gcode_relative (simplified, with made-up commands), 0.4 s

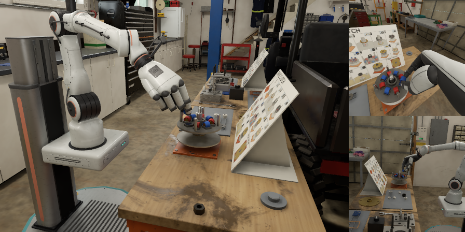R 546 -141 152, 38 34 -86, 67 -74 0, 4, tips 22 48 176, 23 82 178, 9 64 89, -14 61 80, -31 60 72. Base. Camera 718 -954 419, -23 91 -33, 97 25 1

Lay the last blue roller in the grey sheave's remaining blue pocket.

G91 G1 X2.2 Y1.8 Z-23.6 A0.0 B0.2 C-0.2 S0.0
